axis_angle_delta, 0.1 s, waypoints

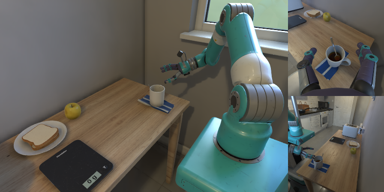R 460 -217 174, 72 57 -41, 65 -75 11, 96, tips 0 -55 122, 10 56 123, -10 56 123. Camera 58 492 564, 51 -67 -54, -80 -60 0

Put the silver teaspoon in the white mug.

position: -1.2 -0.8 1.6; rotation: 0.46 0.08 0.89 0.2; gripper: 10.5; thumb: 0.0 -0.7 0.0; index: 0.0 0.4 0.1; middle: 0.0 0.3 0.1
